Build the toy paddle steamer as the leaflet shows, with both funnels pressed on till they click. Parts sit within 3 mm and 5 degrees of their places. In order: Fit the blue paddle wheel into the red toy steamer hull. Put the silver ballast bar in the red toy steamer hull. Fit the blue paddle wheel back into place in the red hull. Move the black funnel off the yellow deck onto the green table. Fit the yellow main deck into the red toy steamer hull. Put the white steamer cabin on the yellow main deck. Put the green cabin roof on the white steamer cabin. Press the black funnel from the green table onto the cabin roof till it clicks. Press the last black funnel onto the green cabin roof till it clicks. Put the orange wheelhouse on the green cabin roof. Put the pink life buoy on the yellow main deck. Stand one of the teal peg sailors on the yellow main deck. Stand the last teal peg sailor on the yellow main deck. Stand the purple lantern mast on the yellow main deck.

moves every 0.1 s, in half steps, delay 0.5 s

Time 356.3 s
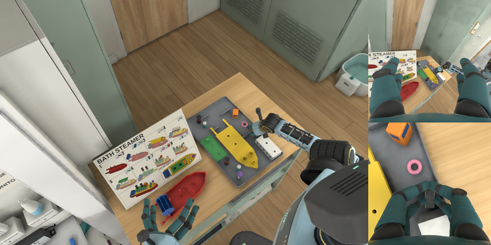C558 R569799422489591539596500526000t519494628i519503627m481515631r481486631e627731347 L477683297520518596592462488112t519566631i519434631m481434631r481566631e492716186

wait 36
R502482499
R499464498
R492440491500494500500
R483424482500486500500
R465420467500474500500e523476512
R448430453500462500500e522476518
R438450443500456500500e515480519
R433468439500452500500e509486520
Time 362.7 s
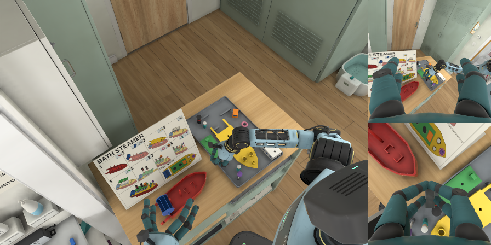C558 R515783375460592501502500600000t519494628i519503627m481515631r481486631e614727367 L477683297520518596592462488112t519566631i519434631m481434631r481566631e492716186

R431510438498452501500
R432512440499452503500
R437516446499456503500
R446520453501462502500
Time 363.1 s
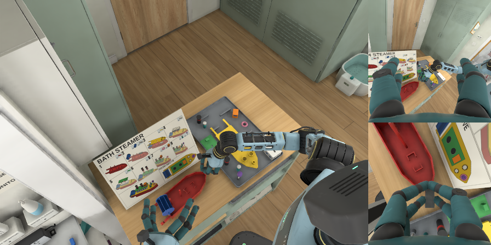C558 R503784365461592490474500596000t519494628i519503627m481515631r481486631e602731368 L477683297520518596592462488112t519566631i519434631m481434631r481566631e492716186

R459526464500470500500
R471530473500478500500
R484524484
R493516492
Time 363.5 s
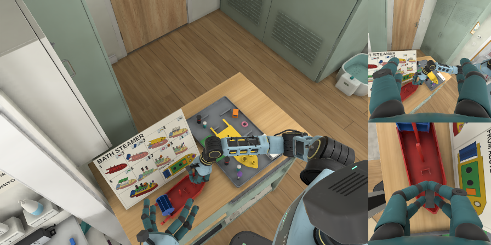C558 R491786355466591479448500585000t519494628i519503627m481515631r481486631e588733367 L477683297520518596592462488112t519566631i519434631m481434631r481566631e492716186

hold
hold
hold
hold
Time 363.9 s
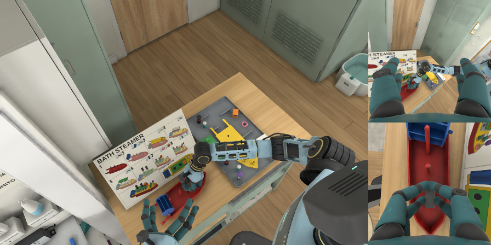C558 R484791349470592473434501575000t519494628i519503627m481515631r481486631e577734364 L477683297520518596592462488112t519566631i519434631m481434631r481566631e492716186

hold
R503498501
hold
hold
R503498501
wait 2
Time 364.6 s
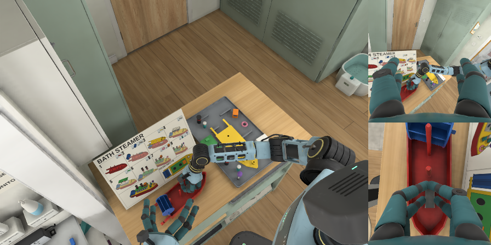C558 R483793348470591473433500574000t519494628i519503627m481515631r481486631e576734363 L477683297520518596592462488112t519566631i519434631m481434631r481566631e492716186

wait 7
R505498502498500504500
R508500502493500508500
R511500503491500512500
R512500505487500514500
R512502505488500516500
R510502506488502516500
R509504504
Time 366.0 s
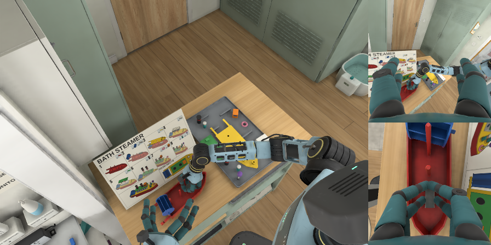C558 R483793348469591472433500574000t519494628i519503627m481515631r481486631e576734363 L477683297520518596592462488112t519566631i519434631m481434631r481566631e492716186

R505504502
R503508501498500504500
R502508499
R503506501
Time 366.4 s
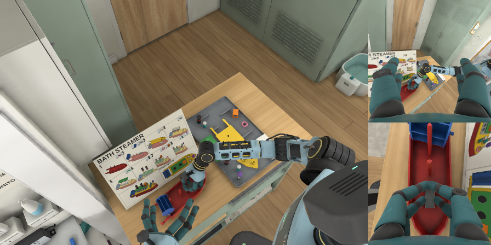C558 R485793349462586466433500575000t519494628i519503627m481515631r481486631e581735364 L477683297520518596592462488112t519566631i519434631m481434631r481566631e492716186

R506502503500500500500
R506502503502500496500
R503502501507500492500
R501504497510500490500
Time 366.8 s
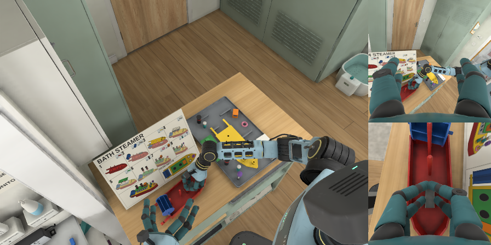C558 R485794349459584464434500575000t519494628i519503627m481515631r481486631e583735364 L477683297520518596592462488112t519566631i519434631m481434631r481566631e492716186

R498502497511500487500
R499504498512500489500
R499506498510500490500
R501508497508500493500
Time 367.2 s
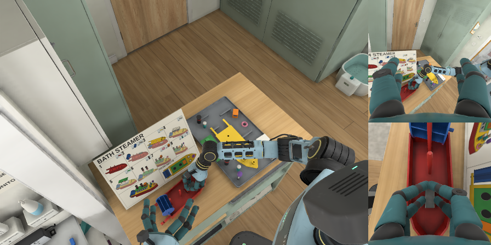C558 R486795350459584464434500575000t519494628i519503627m481515631r481486631e584735364 L477683297520518596592462488112t519566631i519434631m481434631r481566631e492716186

R501508497505500493500
R502506499504500495500
R502504499
hold
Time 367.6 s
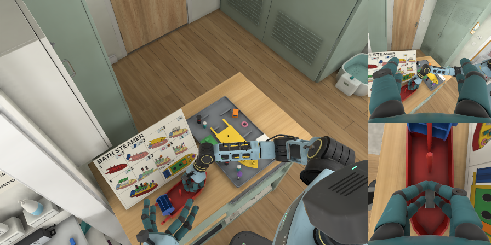C558 R485796349465589470434499575000t519494628i519503627m481515631r481486631e581735363 L477683297520518596592462488112t519566631i519434631m481434631r481566631e492716186

R503500501498500501500
hold
hold
hold
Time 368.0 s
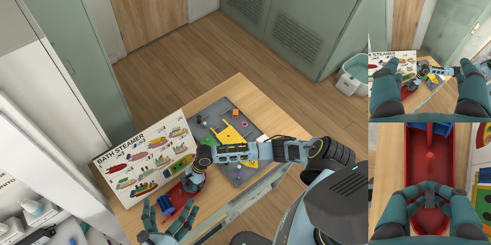C558 R485797349468591473434499575000t519494628i519503627m481515631r481486631e578735363 L477683297520518596592462488112t519566631i519434631m481434631r481566631e492716186

hold
hold
hold
hold
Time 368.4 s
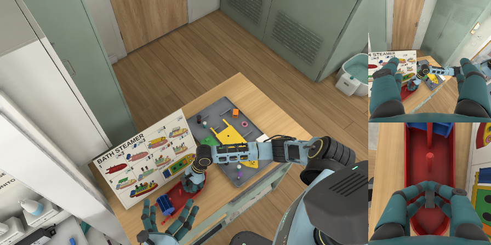C558 R485797349468591472434500575000t519494628i519503627m481515631r481486631e578735363 L477683297520518596592462488112t519566631i519434631m481434631r481566631e492716186

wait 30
R503500501t500516491i500474481m500462475r500538475
Rt500489506i500504504m500491499r500509499
Rt500455508i500545509m500535505r500465505
Rt500446503i500559504m500550500r500453501
Rt500456497i500555499m500555494r500444494
Rt500472494i500531495m500546489r500451487
Rt500467492i500533493m500552485r500447483
Rt500463489i500539490m500557480r500443478
Rt501460486i500545486m500563473r500441473
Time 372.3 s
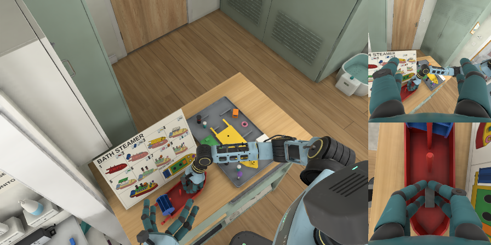C558 R485797349468591472434500575016t519479635i519512632m481519633r481481633e578735363 L477683297520518596592462488112t519566631i519434631m481434631r481566631e492716186

Rt501457483i500551483m500568468r500439469
Rt501453480i500556478m500572464r500437464
Rt501449477i500561474
Rt501448476i500565469r500436464
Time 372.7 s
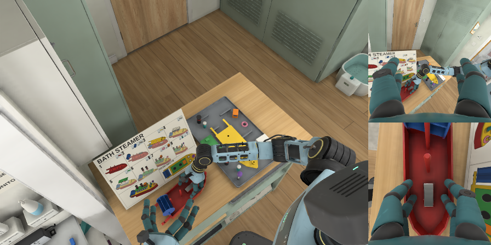C558 R485796350468591473434499575062t518458637i519536637m481532638r481462638e578735363 L477683297520518596592462488112t519566631i519434631m481434631r481566631e492716186

Rt501447475i500568465
Ri500568465
Ri500568465
Ri500569464
hold
Rt502447475
hold
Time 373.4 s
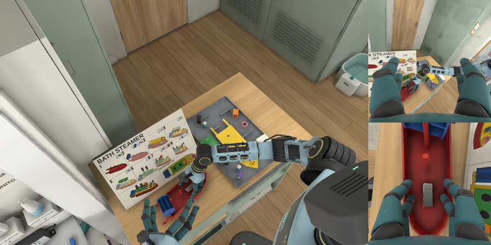C558 R485796350468591473434499575062t518457637i519535638m481532639r481460638e578735363 L477683297520518596592462488112t519566631i519434631m481434631r481566631e492716186

hold
hold
hold
hold
hold
hold
hold
hold
Rt503447475
hold
hold
hold
hold
hold
hold
hold
hold
hold
hold
Rt504447475
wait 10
R504500495t505447475
R504486495
R510464501499504498500
R519440512500512500500
R532432523502524496500i500569464
R547442535504534495500
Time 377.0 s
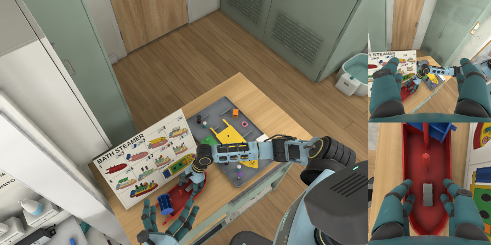C558 R485796350468591473434499575061t518458637i519535638m481532639r481460638e578735363 L477683297520518596592462488112t519566631i519434631m481434631r481566631e492716186

R554456543505542493500
R559472547505544493500t503448475
R559482547505546493500
R559488547505546493500
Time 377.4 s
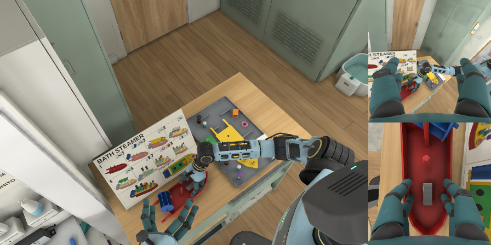C558 R487790351468591475437499577061t519457637i519535638m481533639r481458638e580734365 L476683297520518596592462488112t519566631i519434631m481434631r481566631e492716186

R559492547504546491500
R559496547504546491500
R561498546503546489500t502447475
R562500548503546489500
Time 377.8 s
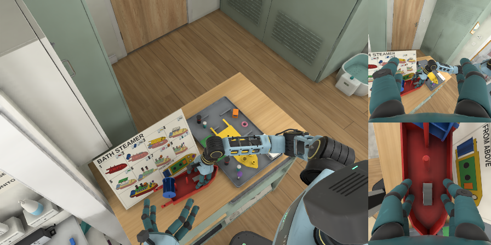C558 R495784358467593485457499590061t519457637i519535638m481533639r481458638e589733368 L477683297520518596592462488112t519566631i519434631m481434631r481566631e492716186

R560500549503546489500
R558500550503546489500
R558500550500546488500
R560498549500546488500t501448475
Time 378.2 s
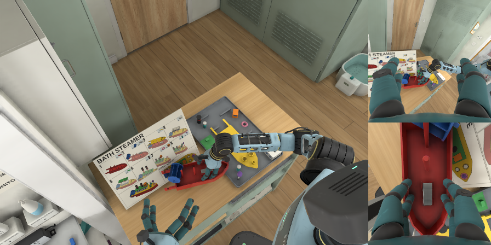C558 R505783366469595496482498598061t519457637i519534638m481532639r481458638e598732368 L477683297520518596592462488112t519566631i519434631m481434631r481566631e492716186

R560498549499546489500
R560498549499546489500e526488501
R560500549499546489500
R561502551499546489500
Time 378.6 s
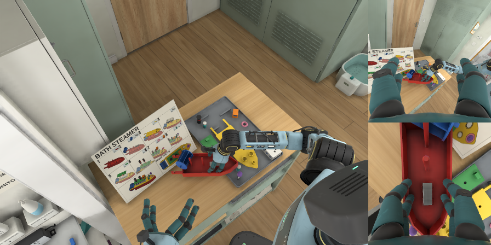C558 R515783375475597505508497600061t519457637i519534638m481532639r481458638e604730368 L477683297520518596592462488112t519566631i519434631m481434631r481566631e492716186

R561504551499546489500t500448475
R561508551496546489500
R560510549496546489500
R562514548494546490500
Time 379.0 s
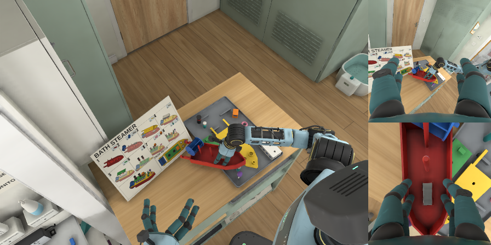C558 R525783383483598509534497594061t519457637i519534638m481533639r481458638e609729368 L477683297520518596592462488112t519566631i519434631m481434631r481566631e492716186

R561522546493544488500
R557532544495540487500t499448475
R548542537495532487500
R538552527498524488500
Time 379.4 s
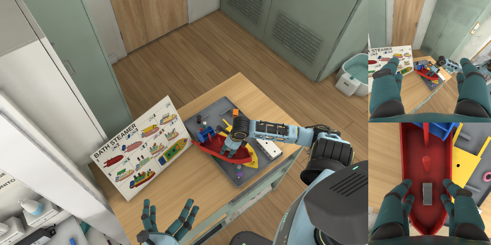C558 R534783392491599511557496582061t519457637i519534638m481533639r481458638e613727367 L477683297520518596592462488112t519566631i519434631m481434631r481566631e492716186

R522538518498516492500t499448475
R516532507
R513534507
hold
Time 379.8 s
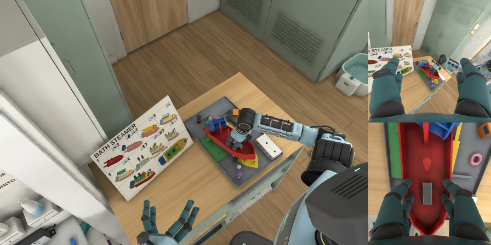C558 R544784399497600508576497565061t519457637i519534638m481533639r481457638e616727366 L477683296520518596592462488112t519566631i519434631m481434631r481566631e492716186

hold
Rt499450475
hold
Rt500451475
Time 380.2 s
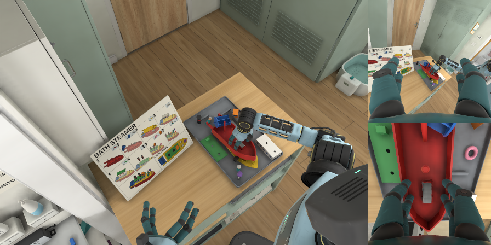C558 R546787401499600508580495559061t519455637i519533638m481532638r481456638e615728365 L476683295520518596592462488112t519566631i519434631m481434631r481566631e492716186

hold
hold
R507530501497502495500
Rt501451475
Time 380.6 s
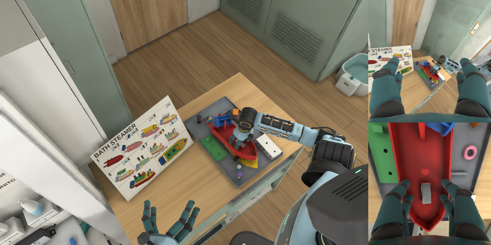C558 R547787402500600508581496559061t518454637i519531638m481531638r481455638e615728365 L477683296520518596592462488112t519566631i519434631m481434631r481566631e492716187

hold
hold
hold
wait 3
Rt502451475
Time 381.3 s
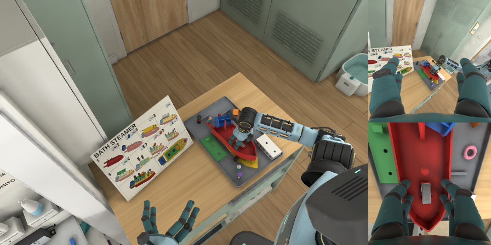C558 R547787402500600508581495559061t518454637i519531638m481531638r481455638e615728365 L477683296520518596592462488112t519566631i519434631m481434631r481566631e492716186

hold
hold
hold
hold
hold
hold
hold
hold
Rt503451475
hold
hold
hold
hold
hold
hold
hold
hold
hold
hold
Rt503451475
hold
hold
hold
Rt504451475
hold
hold
hold
hold
hold
hold
hold
hold
hold
hold
hold
hold
hold
hold
hold
hold
hold
hold
hold
hold
hold
hold
Rt503451475
hold
hold
hold
hold
hold
hold
hold
hold
hold
hold
hold
hold
hold
hold
hold
hold
hold
hold
hold
Rt502451475
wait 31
R506526503
R506522503
R506518503
R507512501498502497500
R507506501
R505500502499502498500e503496505
R505494502500502500500
R504488500
R503480498501502502500
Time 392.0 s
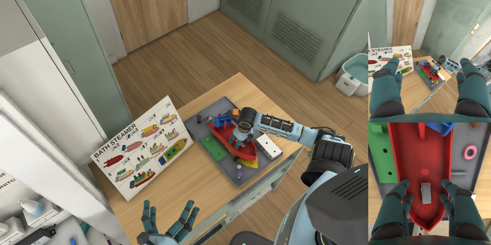C558 R547787402500600508581495559061t519453637i519531638m481531638r481455638e615728365 L477683296520518596592462488112t519566631i519434631m481434631r481566631e492716186

R501474497502500503500
R501474497503500505500
R501472497503500505500
R502472499503500505500
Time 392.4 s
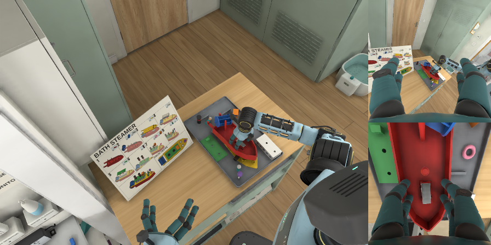C558 R547787402501600508581495558061t519454637i519531638m481531638r481455638e616727365 L476683297520518596592462488112t519566631i519434631m481434631r481566631e492716186

R502470499503500505500
R502470499503500505500
R502470496503500505500
R502470496503500505500
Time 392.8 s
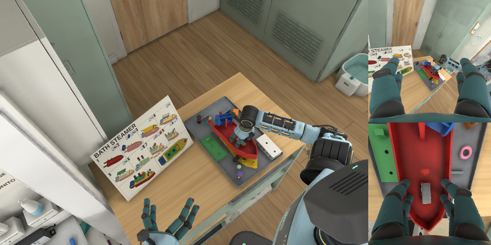C558 R548784402499600509581496558061t519454637i519531638m481531638r481455638e618727365 L477683297520518596592462488112t519566631i519434631m481434631r481566631e492716186

R502470496
R501470497502500503500
R501470497502500503500
R502474499502500503500
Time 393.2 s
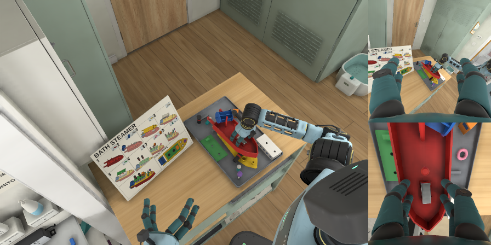C558 R547779403496599510581497558061t519454637i519531638m481531638r481455638e619726365 L477683297520518596592462488112t519566631i519434631m481434631r481566631e492716186

R502478499502500503500t501451475
R502482499
hold
R501492497501500502500
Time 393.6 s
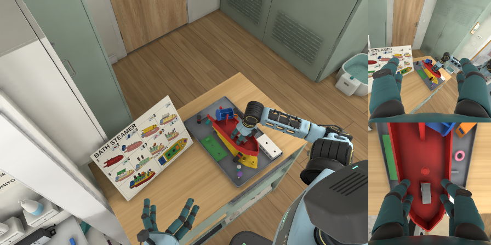C558 R548774402494599511581498558061t519454637i519531638m481531638r481455638e621725365 L477683297520518596592462488112t519566631i519434631m481434631r481566631e492716186

hold
hold
hold
hold
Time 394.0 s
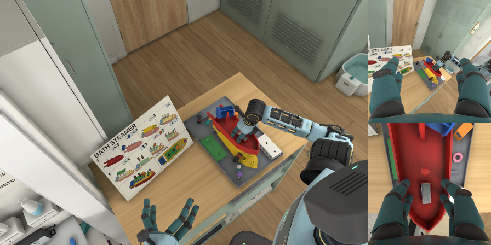C558 R548771403492599512581499558061t519454637i519531638m481531638r481455638e621725365 L477683297520518596592462488112t519566631i519434631m481434631r481566631e492716186

hold
hold
hold
hold
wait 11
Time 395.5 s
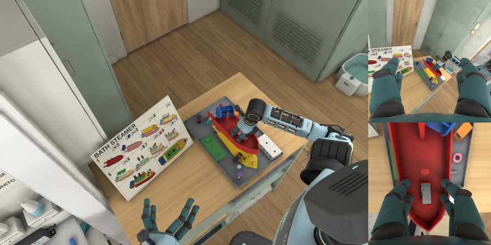C558 R547770402492599512581500558061t519454637i519531638m481531638r481455638e621725364 L477683297520518596592462488112t519566631i519434631m481434631r481566631e492716186

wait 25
R500496496
R496496493502496499500
R492496491502494499500e497492511
R489496488503490498500
R484494484503488498500
R480496481503484498500
R477496479505482497500
R473496476505478497500
R470496471505476497500
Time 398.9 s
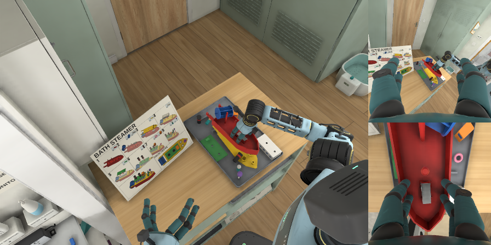C558 R547770402492599512580499560061t519454637i519531638m481531638r481455638e621725365 L477683297520518596592462488112t519566631i519434631m481434631r481566631e492716186

R466496469505474497500
R466494469503474498500
R466494469502474499500t500451475
R466494469502472499500
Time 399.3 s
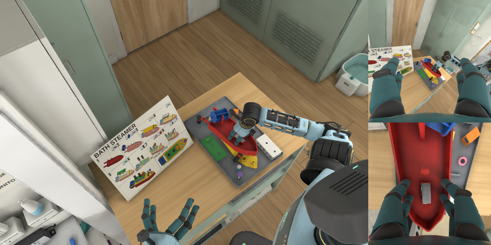C558 R543770399493599514574496567061t519454637i519531638m481531638r481455638e620724367 L477683297520518596592462488112t519566631i519434631m481434631r481566631e492716186

R463496468501472502500
R463496468501472502500
R463496468499472503500
R465496467499472503500
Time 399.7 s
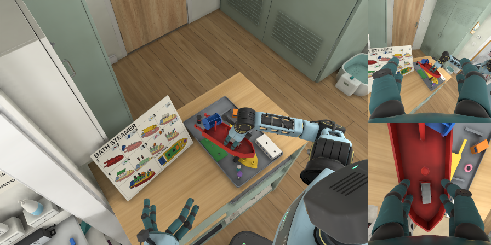C558 R537770394493599516563492577061t519454637i519531638m481531638r481455638e616724370 L477683297520518596592462488112t519566631i519434631m481434631r481566631e492716186

R463496468501472502500
R463496468501472502500
R463494468500474500500
R466494469498474501500
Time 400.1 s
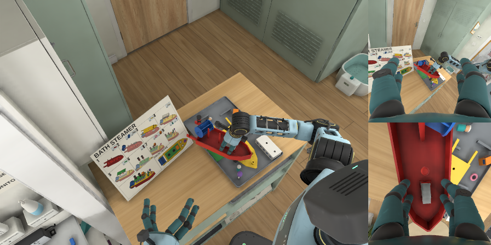C558 R531770389491598515550491586061t519453637i519531638m481531638r481455638e612724372 L477683297520518596592462488112t519566631i519434631m481434631r481566631e492716186

R466496469498472501500
R464496470499472503500
R463496468499472503500
R463494468501472502500
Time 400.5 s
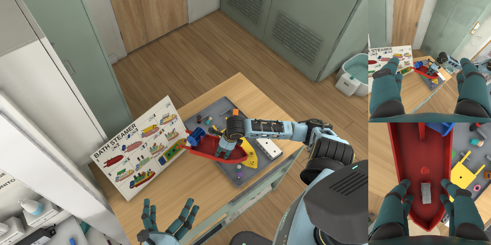C558 R524770384489598513535491593061t519453637i519531638m481531638r481455638e607725373 L477683297520518596592462488112t519566631i519434631m481434631r481566631e492716186

R464496470501472502500
R464496470501472502500
R464496470499474503500
R466496469498474501500
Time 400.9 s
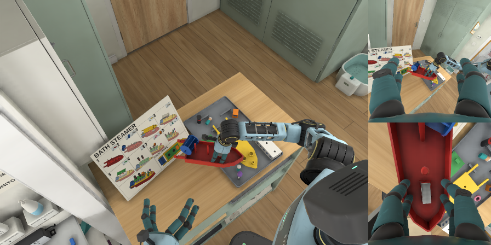C558 R518769379487599511519492598061t519453637i519531638m481531638r481455638e602727374 L477683297520518596592462488112t519566631i519434631m481434631r481566631e492716186

R466496469498472501500
R463494468501472502500
R463494468501472502500
R463496468499472503500
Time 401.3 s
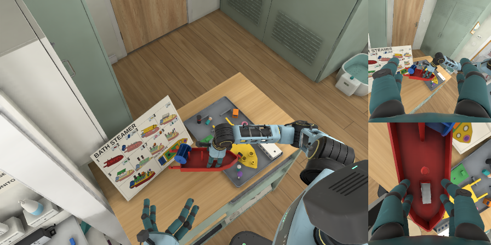C558 R512769374485599509503491600061t519453637i519531638m481531638r481455638e596728373 L477683297520518596592462488112t519566631i519434631m481434631r481566631e492716186

R466496469498472501500
R464494470499472503500
R464494470501472502500
R464496470501472502500
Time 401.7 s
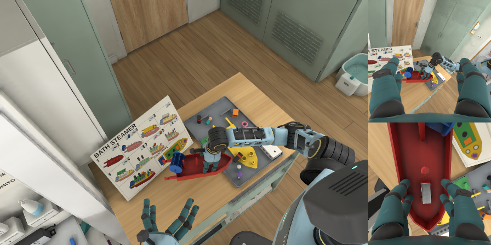C558 R505769368484599506487491599061t519453637i519531638m481531638r481455638e590729373 L477683297520518596592462488112t519566631i519434631m481434631r481566631e492716186

R464498470498474501500
R466500469498474501500
R466504469498472501500
R466512469499472503500
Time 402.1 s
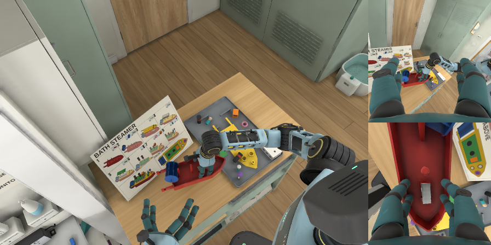C558 R499769363483599503470492595061t519453637i519531638m481531638r481455638e583729372 L477683297520518596592462488112t519566631i519434631m481434631r481566631e492716186

R465520471499472503500
R468536472499476503500
R472548475501478502500
R480556481501484502500
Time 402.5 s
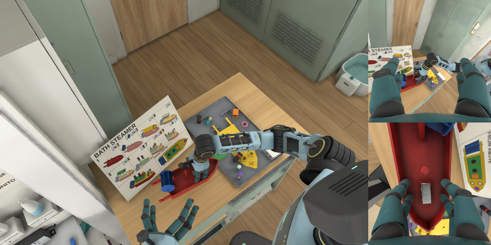C558 R492769358483599501456492589061t519453637i519531638m481531638r481455638e577729371 L477683297520518596592462488112t519566631i519434631m481434631r481566631e492716186

R488556486500488500500e488504491
R494552494e493504492
R498548497e498504492
R502544499499498503500
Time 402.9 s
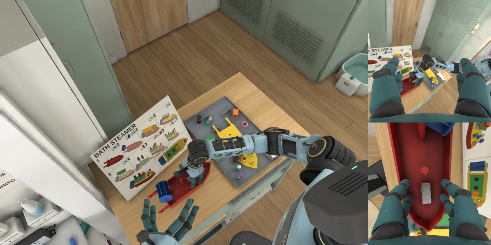C558 R486774353483599498442492581061t519453637i519531638m481531638r481455638e571730368 L477683297520518596592462488112t519566631i519434631m481434631r481566631e492716186

R502538499
R504530500
R504524500
R503518501
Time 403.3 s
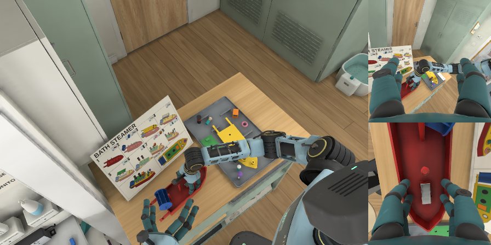C558 R483784351484599497437492577061t519453637i519531638m481531638r481455638e568731366 L477683297520518596592462488112t519566631i519434631m481434631r481566631e492716186

R503512501
R503506501
hold
hold
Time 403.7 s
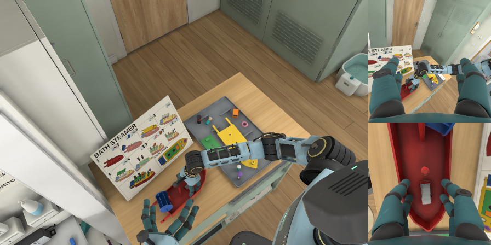C558 R483791351483598497436491577061t519453637i519531638m481531638r481455638e569732364 L477683297520518596592462488112t519566631i519434631m481434631r481566631e492716186

hold
hold
hold
R502498499
